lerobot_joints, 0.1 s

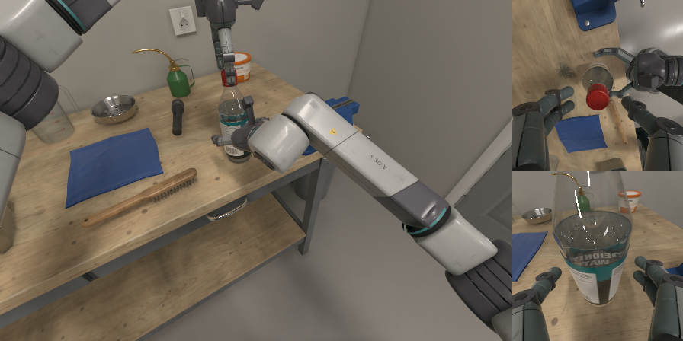R joints 71 6 -57 90 -153 59 -59, 656 207 997, 69 56 -46, 62 -78 0, 105, tips 0 -62 145, 12 61 147, -12 61 147. L joints 120 30 -85 55 -85 111 -127, 668 219 1150, 0 1 -100, -90 -44 0, 68, tips 0 43 145, 12 -42 146, -12 -42 146. Torso joints 192. Camera 191 24 1360, 67 21 -72, 25 -97 -5
{"right_j1.pos": 71.4, "right_j2.pos": 6.1, "right_j3.pos": -57.4, "right_j4.pos": 90.0, "right_j5.pos": -153.1, "right_j6.pos": 59.1, "right_j7.pos": -59.2, "right_grip.pos": 84, "right_thumb_x.pos": 0.0, "right_thumb_y.pos": -61.9, "right_thumb_z.pos": 145.5, "right_index_x.pos": 11.5, "right_index_y.pos": 60.9, "right_index_z.pos": 146.7, "right_middle_x.pos": -11.5, "right_middle_y.pos": 60.6, "right_middle_z.pos": 146.6, "left_j1.pos": 120.1, "left_j2.pos": 30.1, "left_j3.pos": -85.0, "left_j4.pos": 55.0, "left_j5.pos": -85.0, "left_j6.pos": 111.1, "left_j7.pos": -127.1, "left_grip.pos": 54, "left_thumb_x.pos": 0.0, "left_thumb_y.pos": 43.4, "left_thumb_z.pos": 145.0, "left_index_x.pos": 11.5, "left_index_y.pos": -41.6, "left_index_z.pos": 146.2, "left_middle_x.pos": -11.5, "left_middle_y.pos": -41.6, "left_middle_z.pos": 146.4, "t1.pos": 191.6}

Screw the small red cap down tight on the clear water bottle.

{"right_j1.pos": 70.1, "right_j2.pos": 10.3, "right_j3.pos": -56.6, "right_j4.pos": 98.9, "right_j5.pos": -152.7, "right_j6.pos": 63.5, "right_j7.pos": -57.3, "right_grip.pos": 84, "right_thumb_x.pos": 0.0, "right_thumb_y.pos": -62.2, "right_thumb_z.pos": 145.2, "right_index_x.pos": 11.5, "right_index_y.pos": 61.4, "right_index_z.pos": 146.6, "right_middle_x.pos": -11.5, "right_middle_y.pos": 61.0, "right_middle_z.pos": 146.5, "left_j1.pos": 124.9, "left_j2.pos": 32.0, "left_j3.pos": -88.0, "left_j4.pos": 58.4, "left_j5.pos": -82.4, "left_j6.pos": 109.2, "left_j7.pos": -125.6, "left_grip.pos": 54, "left_thumb_x.pos": 0.0, "left_thumb_y.pos": 43.9, "left_thumb_z.pos": 145.1, "left_index_x.pos": 11.5, "left_index_y.pos": -42.0, "left_index_z.pos": 146.2, "left_middle_x.pos": -11.5, "left_middle_y.pos": -41.2, "left_middle_z.pos": 146.4, "t1.pos": 193.4}
